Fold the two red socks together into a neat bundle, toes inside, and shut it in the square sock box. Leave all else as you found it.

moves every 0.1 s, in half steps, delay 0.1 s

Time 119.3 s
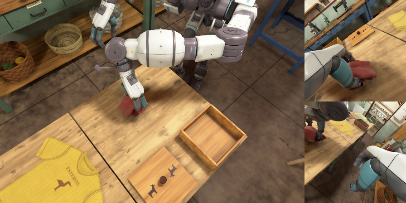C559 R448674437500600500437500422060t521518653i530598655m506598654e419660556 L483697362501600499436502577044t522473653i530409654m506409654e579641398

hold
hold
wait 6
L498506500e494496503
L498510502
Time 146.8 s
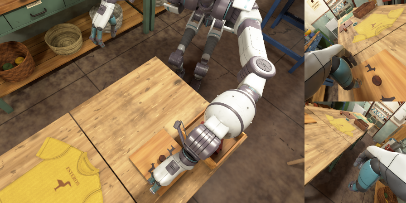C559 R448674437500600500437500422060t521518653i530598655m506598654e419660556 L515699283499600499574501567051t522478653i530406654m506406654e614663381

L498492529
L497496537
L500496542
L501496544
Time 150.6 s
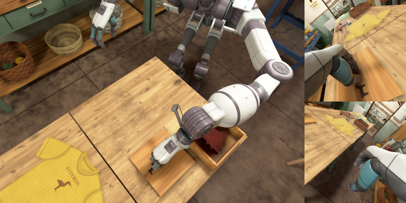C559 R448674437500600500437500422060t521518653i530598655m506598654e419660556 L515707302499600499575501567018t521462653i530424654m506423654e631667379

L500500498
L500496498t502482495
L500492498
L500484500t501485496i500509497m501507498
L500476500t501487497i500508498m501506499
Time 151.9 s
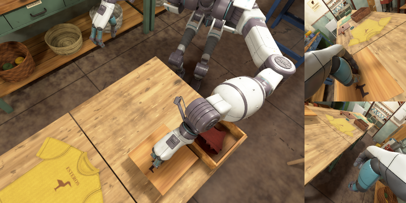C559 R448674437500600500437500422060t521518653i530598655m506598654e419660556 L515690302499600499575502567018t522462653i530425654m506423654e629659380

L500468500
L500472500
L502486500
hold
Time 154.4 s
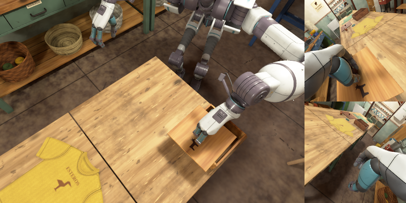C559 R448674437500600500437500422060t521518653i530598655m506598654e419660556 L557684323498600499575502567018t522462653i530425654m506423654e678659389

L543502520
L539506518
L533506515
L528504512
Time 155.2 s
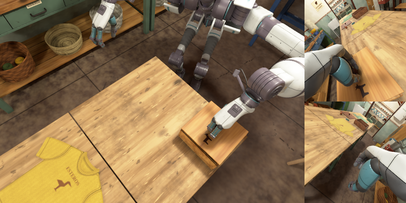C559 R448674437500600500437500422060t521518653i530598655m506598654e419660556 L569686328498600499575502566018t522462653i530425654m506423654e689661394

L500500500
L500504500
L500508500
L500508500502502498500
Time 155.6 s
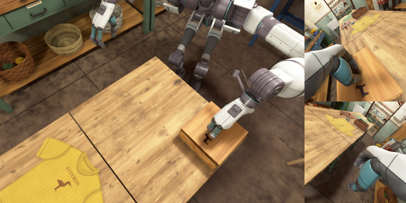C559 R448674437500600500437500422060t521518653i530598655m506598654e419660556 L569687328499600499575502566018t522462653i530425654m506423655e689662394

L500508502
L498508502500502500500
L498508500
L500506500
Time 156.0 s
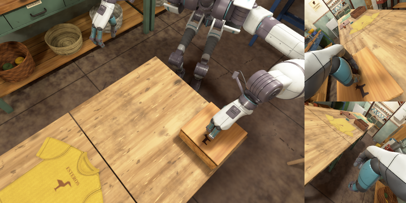C559 R448674437500600500437500422060t521518653i530598655m506598654e419660556 L569689328499600499576501565018t522462653i530425654m506423655e689663394

L500508500
L500506500
L500506500
L500504500
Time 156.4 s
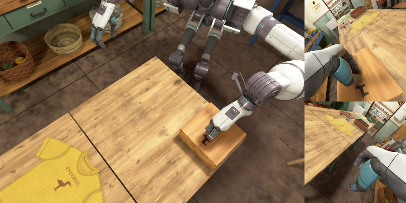C559 R448674437500600500437500422060t521518653i530598655m506598654e419660556 L569690328499600499576501565018t522462653i530425654m506423655e689663394

L500506502
L500498500
hold
hold
hold
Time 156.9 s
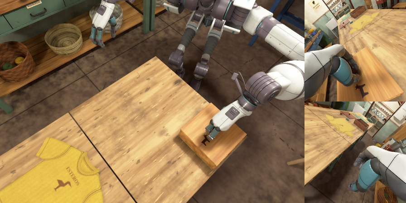C559 R448674437500600500437500422060t521518653i530598655m506598654e419660556 L569690328499600500576501565018t521462653i530425654m506423655e689663394

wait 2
L502500500
L504504501
L504506501
L502506500
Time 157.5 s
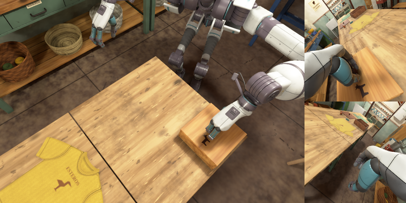C559 R448674437500600500437500422060t521518653i530598655m506598654e419660556 L569691328499600499576501565018t521462653i530425654m506423655e690664394

hold
hold
hold
L500504500
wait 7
L500502500
Lt502483495i499511496m500509497
hold
hold
Lt501490497i500506498m501505498
Lt500499500i500501500m501500500
Lt500501500i500499500m500499500
Lm500499500
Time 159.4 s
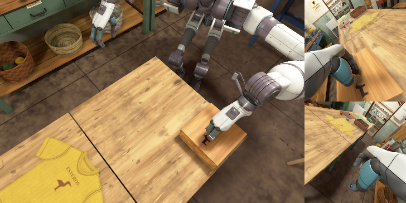C559 R448674437500600500437500422060t521518653i530598655m506598654e419660556 L569691329499600499576501565021t521463653i530423655m505421655e690664394

Lt500501500i500499500m500499500
Lt500501500i500499500
Lt500505500i500495500m500496499
Lt500510500i500489500m500491499
Lt500514500i500487500m500489499
Lt500518500i500488500m500489500
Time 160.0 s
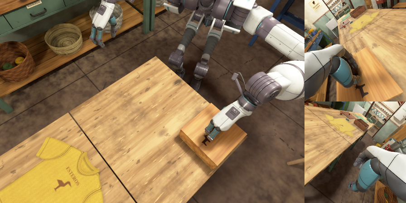C559 R448674437500600500437500422060t521518653i530598655m506598654e419660556 L569691328499600499576501565037t521471653i530413655m506413654e690664394

Lt501519499i500490500m500490500
Lt501520499i500490500m500490500
Lt501515499m500493500
Lt500502500i500494500
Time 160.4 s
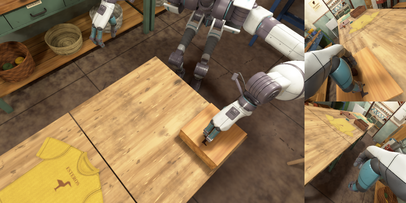C559 R448674437500600500437500422060t521518653i530598655m506598654e419660556 L569691328499600499576501565072t522493652i530401655m506401654e690664394

Lt499493501i500496500
Lt499491501
Lt500493501
Lt500495500i500501500
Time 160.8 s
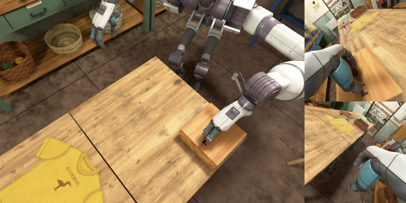C559 R448674437500600500437500422060t521518653i530598655m506598654e419660556 L569691328499600499576501565068t521487653i530398655m505400654e690664394

Lt500496500
hold
Lt500497500i500501500
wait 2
L500484500t500502500i500497500m500496500
L500464500t500507501i500493500m500493500
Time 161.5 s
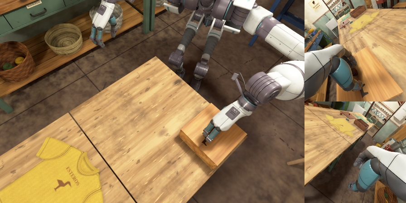C559 R448674437500600500437500422060t521518653i530598655m506598654e419660556 L569691329499600500576501565064t522484653i530399655m505399654e689664394

L498450500498500502500t500511500i500490500m500490500
L500448502t500513500i500489500m500489500
L507448509500496502500t500512500i500490500m500489500
L519450519500494500500i500493500e516478512
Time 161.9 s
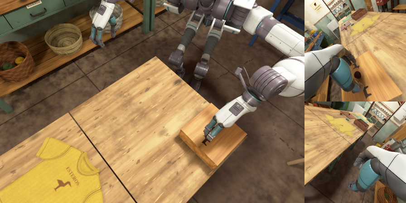C559 R448674437500600500437500422060t521518653i530598655m506598654e419660556 L569680329498600499576502565088t521496653i530387655m505388654e689661394

L536454537498492500500t500504500e538482525
L550458551498492502500e551492531
L555470558498490502500e556498536
L553482559498490502500e556502538
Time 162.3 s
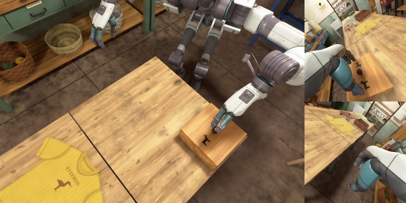C559 R448674437500600500437500422060t521518653i530598655m506598654e419660556 L578671337497600497572504570099t521501654i530382655m505382654e698658400

L551488557500490500500e552504537
L551488557500490500500e548502537
L549488559500490500500
L547492560500490502500
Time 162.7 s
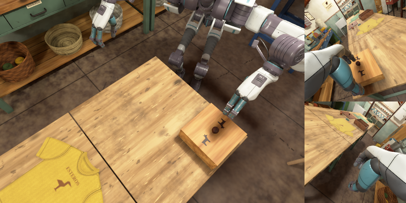C559 R448674437500600500437500422060t521518653i530598655m506598654e419660556 L589668350496600495566506575099t521501653i530382655m505382654e710659409

L545496556500490502500e542518534
L543498554500492500500e537522531
L538498553500492500500
L536496549500492500500
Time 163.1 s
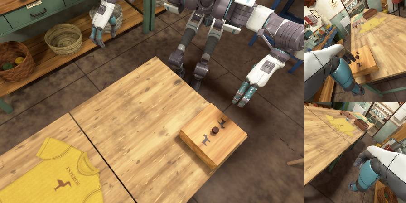C559 R448674437500600500437500422060t521518653i530598655m506598654e419660556 L598667362495600494560508580099t521501653i530382655m505382654e719663417

L531496544500494500500
L526498537500494500500
L513500520
L505502505
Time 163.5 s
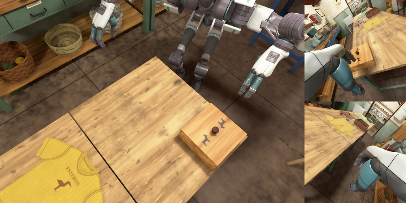C559 R448674437500600500437500422060t521518653i530598655m506598654e419660556 L605666371494600492556510582099t521501653i530382655m505382654e724665422

hold
hold
hold
hold
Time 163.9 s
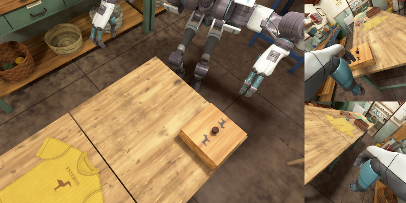C559 R448674437500600500437500422060t521518653i530598655m506598654e419660556 L605667371495600493556509582099t521501653i530382655m505382654e723665422

hold
hold
hold
hold
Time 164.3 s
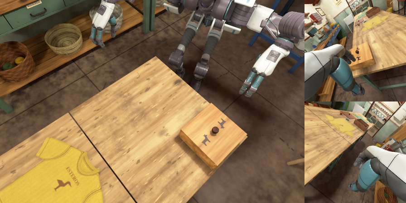C559 R448674437500600500437500422060t521518653i530598655m506598654e419660556 L605667371495600493556509582099t521501653i530382655m505382654e723665422

hold
hold
hold
hold
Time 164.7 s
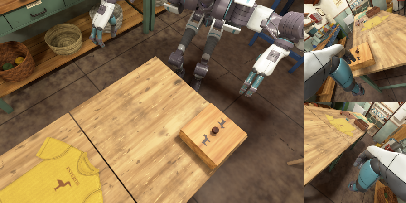C559 R448674437500600500437500422060t521518653i530598655m506598654e419660556 L605667371495600493556509582099t521501653i530382655m505382654e723665422

done
